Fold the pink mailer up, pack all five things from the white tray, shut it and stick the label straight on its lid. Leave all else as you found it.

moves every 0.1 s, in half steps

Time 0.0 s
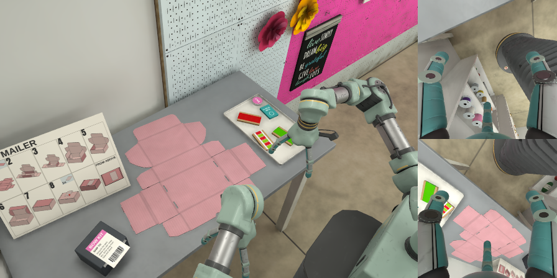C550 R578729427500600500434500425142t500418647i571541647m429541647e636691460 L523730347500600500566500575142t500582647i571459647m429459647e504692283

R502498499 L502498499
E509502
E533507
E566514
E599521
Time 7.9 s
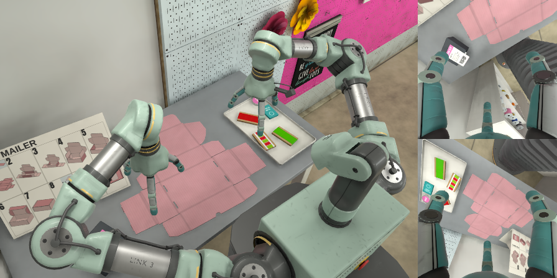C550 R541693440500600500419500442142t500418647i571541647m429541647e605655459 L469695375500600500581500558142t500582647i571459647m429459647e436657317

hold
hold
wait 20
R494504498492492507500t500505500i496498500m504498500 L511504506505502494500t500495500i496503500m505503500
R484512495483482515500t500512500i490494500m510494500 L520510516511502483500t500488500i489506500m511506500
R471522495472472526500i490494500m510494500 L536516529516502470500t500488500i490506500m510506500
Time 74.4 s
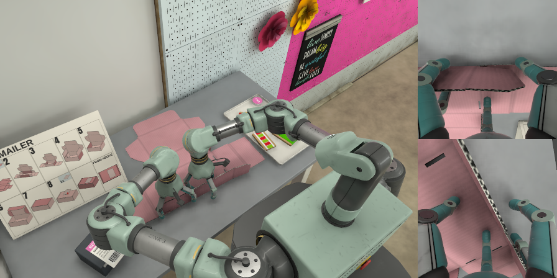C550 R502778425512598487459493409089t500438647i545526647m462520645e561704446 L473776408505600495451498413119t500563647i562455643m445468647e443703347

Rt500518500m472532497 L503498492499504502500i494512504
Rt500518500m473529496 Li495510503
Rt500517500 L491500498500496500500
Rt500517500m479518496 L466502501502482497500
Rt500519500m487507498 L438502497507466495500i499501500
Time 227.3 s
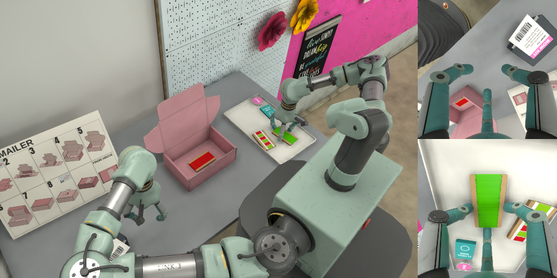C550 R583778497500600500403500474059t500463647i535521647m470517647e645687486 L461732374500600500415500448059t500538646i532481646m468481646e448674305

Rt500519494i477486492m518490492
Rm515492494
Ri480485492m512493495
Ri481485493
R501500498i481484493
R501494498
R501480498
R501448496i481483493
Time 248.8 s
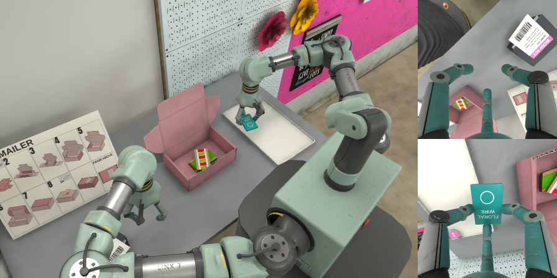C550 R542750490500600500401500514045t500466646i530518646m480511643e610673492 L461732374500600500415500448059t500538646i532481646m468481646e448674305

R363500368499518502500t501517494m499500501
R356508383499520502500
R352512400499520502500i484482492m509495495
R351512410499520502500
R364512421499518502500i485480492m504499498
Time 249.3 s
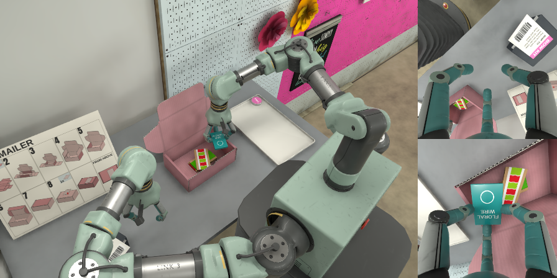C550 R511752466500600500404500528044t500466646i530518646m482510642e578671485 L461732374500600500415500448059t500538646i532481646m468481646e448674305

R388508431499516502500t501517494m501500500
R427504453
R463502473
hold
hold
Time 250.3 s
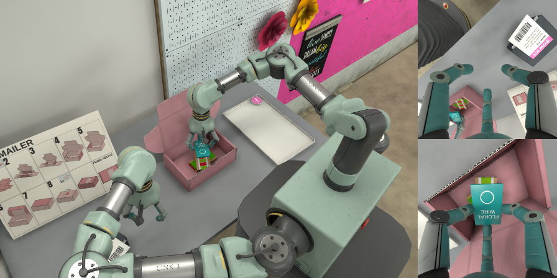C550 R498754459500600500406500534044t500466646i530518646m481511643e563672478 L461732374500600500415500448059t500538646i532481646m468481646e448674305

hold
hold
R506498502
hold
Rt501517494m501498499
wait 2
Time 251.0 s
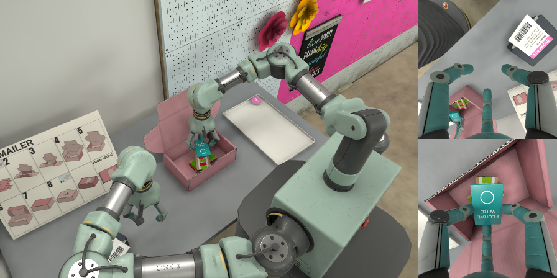C550 R499754459500600500406500534045t500466646i530518646m481510643e563672478 L461732374500600500415500448059t500538646i532481646m468481646e448674305

R502532501
R501564504
R501586504
R501582504
R503564503
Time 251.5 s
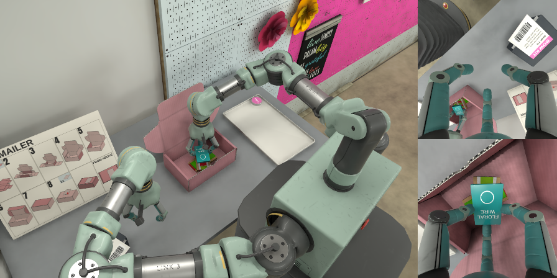C550 R498765460500600500406500534045t500466646i530518646m481510643e562680478 L461732374500600500415500448059t500538646i532481646m468481646e448674305

R504542501
R504524501
R504512499t501513496i486488495m501499500
Rt500505499i496495499
Rt500499500i501500500m499500500
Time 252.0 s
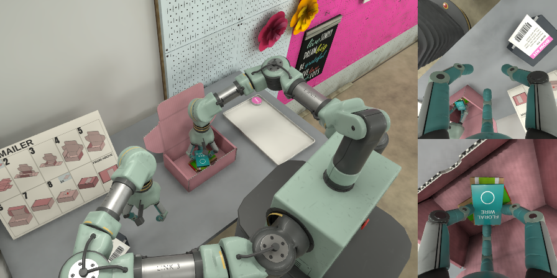C550 R498771460500600500406500534045t500466646i529519646m480510643e562684477 L461732374500600500415500448059t500538646i532481646m468481646e448674305

Rt500498500i503500500m498501500
Rt500497500i503500500m497502500
Rt500496500i504501500m496503500
Rt500493500i506502500m488507502
Rt500495500i504502500m488508503
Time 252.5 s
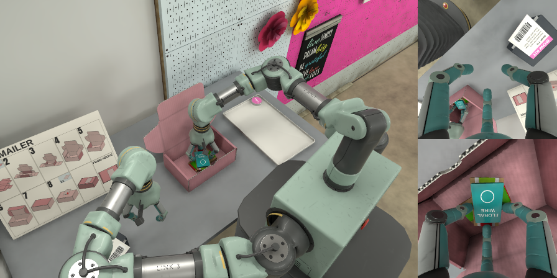C550 R499771460500600500406500534056t500460646i535520646m475513644e562685477 L461732374500600500415500448059t500538646i532481646m468481646e448674305

Rt500498500i502501500m489507502
Rm494504501
Rm497502501
hold
hold
R504494499
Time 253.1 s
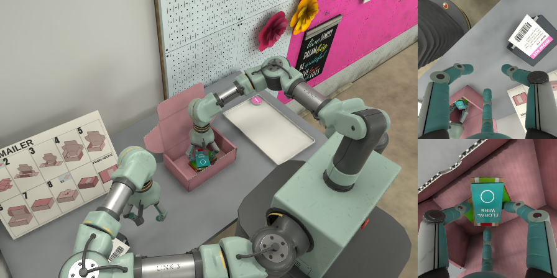C550 R499771460500600500406500534068t500458646i537521646m464521647e562685477 L461732374500600500415500448059t500538646i532481646m468481646e448674305

R504492501
R504492501
hold
hold
hold
R504460499
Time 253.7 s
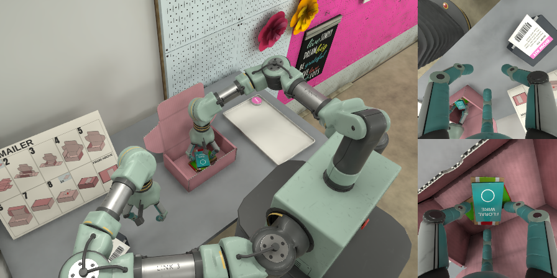C550 R499770460500600500406500534068t500458646i537521646m464521647e562684478 L461732374500600500415500448059t500538646i532481646m468481646e448674305

R511422504500502500500t500503500i497498500m503499500
R542394520500506500500t500504499i495497499m506497499e542420520
R582394538500512500500t500503500i498499500m502499500
R622420559500518500500t500505499i494497499m506496498
R646450574498522499500t500510498i488493497m512493497
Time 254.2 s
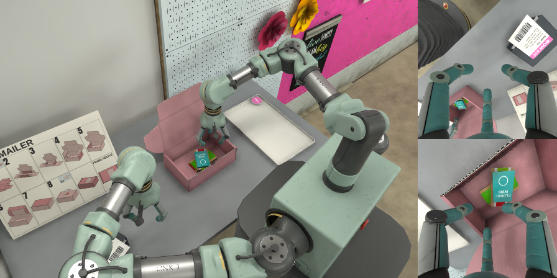C550 R511753467499600501408499540056t500463646i532519646m469518646e573671483 L461732374500600500415500448059t500538646i532481646m468481646e448674305

R659476586498524499500t500499501i500500501m499501501
R659492599499524497500t500496501
R642502619499522497500
R622506640501520498500m496502500
R599514659500518500500
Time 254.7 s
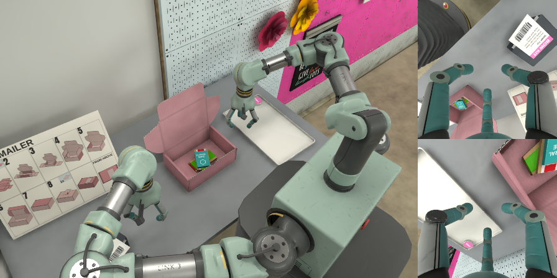C550 R538752489500600500415500553060t500461646i532519647m467519647e603670491 L461732374500600500415500448059t500538646i532481646m468481646e448674305

R584518671500516500500
R576520677500516500500
R574518678501516498500
R570520677503516499500
R569528673503514499500
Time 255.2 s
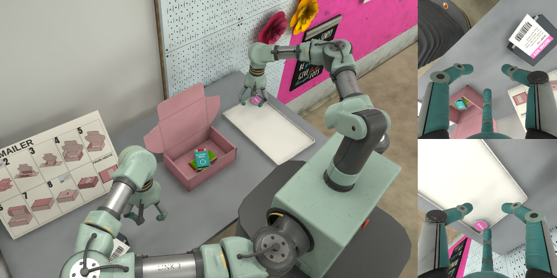C550 R551756521500600499421501561061t500461646i533519647m466519646e613677492 L461732374500600500415500448059t500538646i532481646m468481646e448674305

R562554649502512501500
R553578621502510501500
R534592581
R520588547e436570489
R510562520
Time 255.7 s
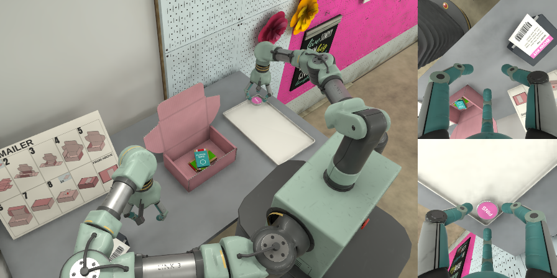C550 R561772545500600499425501566061t500461646i533519647m466519646e604691492 L461732374500600500415500448059t500538646i532481646m468481646e448674305

hold
R501512498
hold
hold
hold
hold
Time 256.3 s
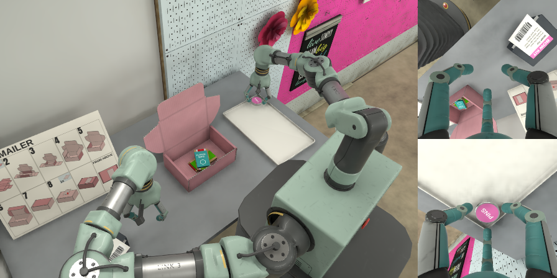C550 R561775545500600500425500566061t500461646i533519647m466519646e601693491 L461732374500600500415500448059t500538646i532481646m468481646e448674305

hold
R499496496
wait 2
R499500496500506500500
R500504494500512500500
R499508491500514500500
R499506489500514500500
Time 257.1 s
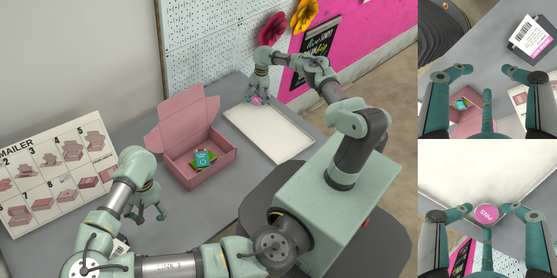C550 R561776545500600500428500570061t500461646i533519647m466519646e601694491 L461732374500600500415500448059t500538646i532481646m468481646e448674305

R500506487
R500506487500506500500
R502508488
R502512488t500504500i496497500m503498500
R501510490t500512500i489493500m510494500
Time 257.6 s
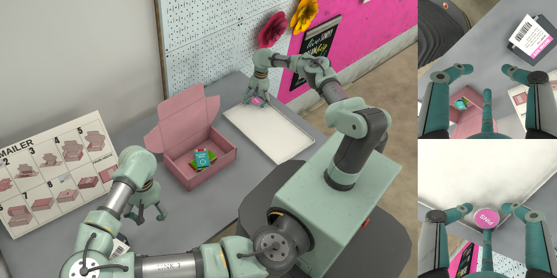C550 R560777543500600500431500573061t500461646i533519647m466519646e602694491 L461732374500600500415500448059t500538646i532481646m468481646e448674305

Rm510494500
Rt500512500i489494500m510494500
R504504495t500502499i496497498m504498499
Rt500508496i488493494m512493495
Rt500514494i480488490m520488491
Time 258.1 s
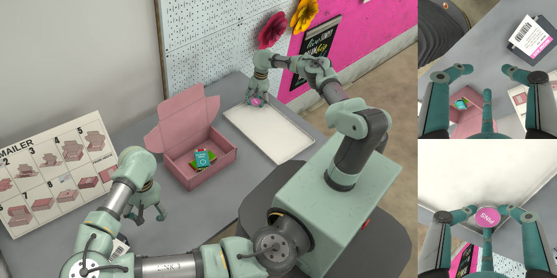C550 R560778543500600500431500573046t500470647i526515647m472516647e602694491 L461732374500600500415500448059t500538646i532481646m468481646e448674305

Rt500517493i478487489m522487490
Rt500516494i479488491m521488491
R504500495
R502494494
R501482496
R499448497
R494410494
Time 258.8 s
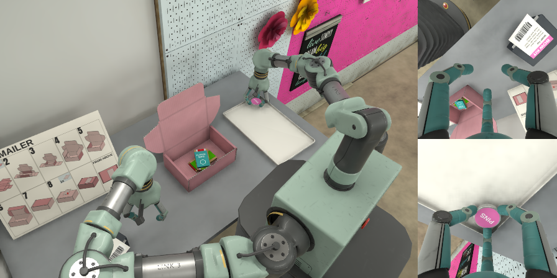C550 R560777543500600500431500573044t500471646i526515646m473516646e603693491 L461732374500600500415500448059t500538646i532481646m468481646e448674305

R487374481500498500500e523424506
R484358459500496500500e532408504
R473378422500492500500
R462412384500488500500
R452450353500484500500
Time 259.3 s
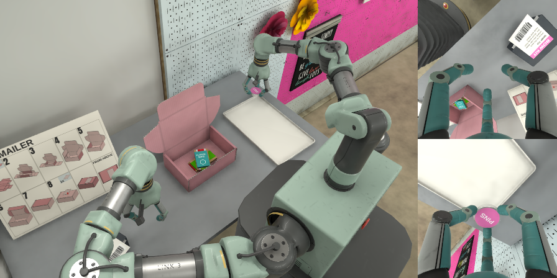C550 R556754533500600500429500570044t500471646i525515646m473516646e611677492 L461732374500600500415500448059t500538646i532481646m468481646e448674305

R445476336500482500500
R441494327498482499500
R437502321498482499500
R435502322498482499500
R431498327498482499500
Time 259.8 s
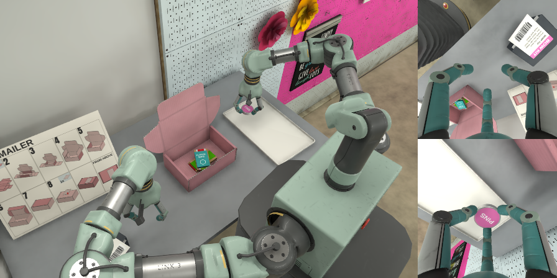C550 R545752504500600501422500562044t500471646i526514646m473516646e611672492 L461732374500600500415500448059t500538646i532481646m468481646e448674305

R419496338498480499500
R402496352498478499500
R384498367500474500500
R371500379500474500500
R364502390499474502500
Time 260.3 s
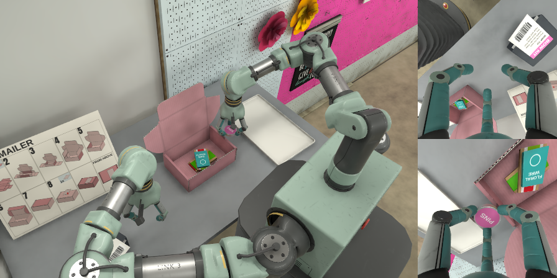C550 R524752472501600501412500548044t500471646i526514646m472516646e588669488 L461732374500600500415500448059t500538646i532481646m468481646e448674305

R365506398499474502500i479490491m521488491
R378508411499476502500
R396508426499480502500
R432506452
R465502474
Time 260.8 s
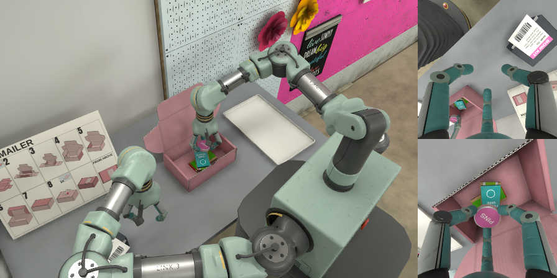C550 R500754455500600500406500535044t500471646i525515646m472515646e563671478 L461732374500600500415500448059t500538646i532481646m468481646e448674305

R489500490
hold
hold
hold
hold
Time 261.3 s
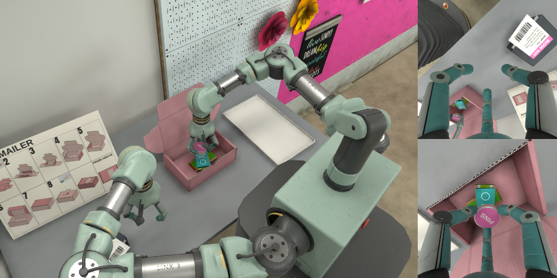C550 R498754454500600500406500534044t500471646i525515646m472515646e562672477 L461732374500600500415500448059t500538646i532481646m468481646e448674305

hold
R504498501
R505498504
hold
hold
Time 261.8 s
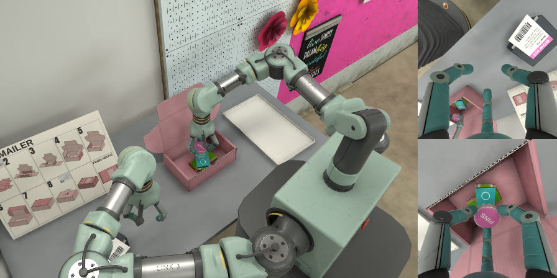C550 R498754455500600500406500534044t500471646i525515646m472515646e562672477 L461732374500600500415500448059t500538646i532481646m468481646e448674305

hold
hold
R506526500
R508554501
R510570501
R510568501
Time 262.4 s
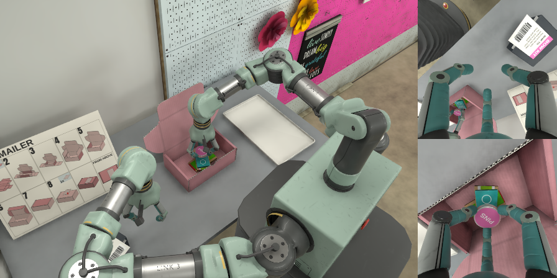C550 R499762455500600500406500534044t500471646i525515646m472515646e562676477 L461732374500600500415500448059t500538646i532481646m468481646e448674305

R508552501
R506536500
R506520502
R506510502t500512496i484492494m517491494
Rt500504499i494497499m506497499
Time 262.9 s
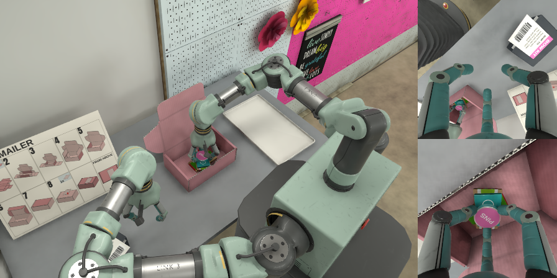C550 R500768455500600500406500534045t500471646i525515646m472516646e561682477 L461732374500600500415500448059t500538646i532481646m468481646e448674305

R504502501t500499500i501500500m499500500
Rt500498500i502501500m498501500
Rt500497500i503502500m498501500
Rt500496500i503502500m497502500
Rt500492500i508505500m493504500
Ri509505500m495503500
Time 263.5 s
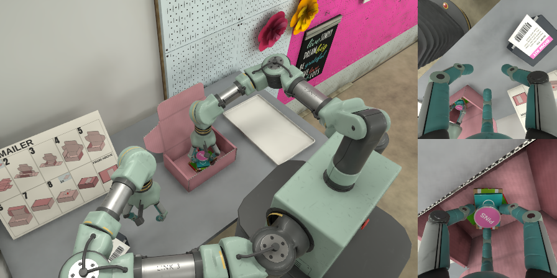C550 R500769455500600500406500534055t500464646i530517647m468518647e562682477 L461732374500600500415500448059t500538646i532481646m468481646e448674305

Ri509505500m498502500
Ri503502500
Rt500499500m500501500
R504496499t500499500i499499500
hold
hold
Ri499500500
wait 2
R502492501e497494497 L503492499
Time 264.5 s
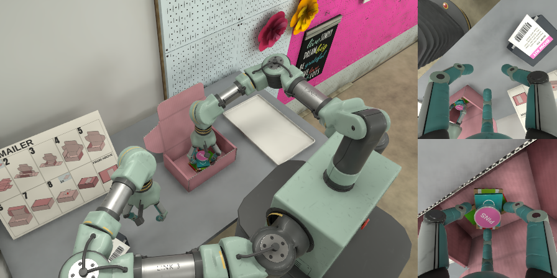C550 R500769455500600500406500534066t500459646i536521647m465520647e562682477 L461732374500600500415500448059t500538646i532481646m468481646e448674305

R502482501e495482496 L503482499e499486504
R503464499e495466496 L503464499e499470504
R504446499e495450496 L504446499e498452506
R504432499e496438499 L504432499e500438506
R504426499e498436499 L504426501e500434506
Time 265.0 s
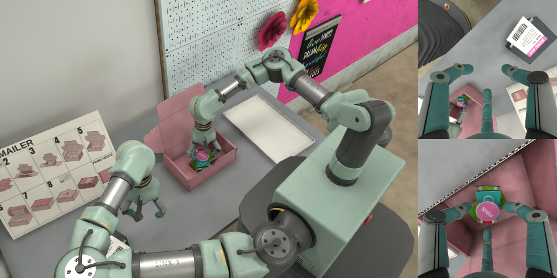C550 R500762455500600500406500534066t500459646i536521647m465520647e561674477 L461725374500600500415500448059t500538646i532481646m468481646e448667305

R503432499e498442499 L504432501e500440506
R503442499e496452499 L502440501e498448506
R502446501e496452499 L503444499e499450504
R502442501e496448499 L503442499e499446504
R504440501e496446499 L504442499e499444504
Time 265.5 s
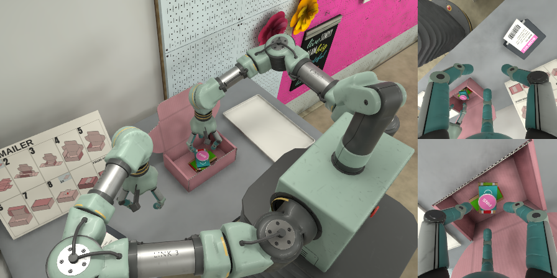C550 R500749455500600500406500534066t500459646i536521647m465521647e561663477 L461713374500600500415500448059t500538646i532481646m468481646e448655305

R504448499e496452499 L504448499e498448506
R504462499e495466496 L504462499e498460506
hold
hold
hold
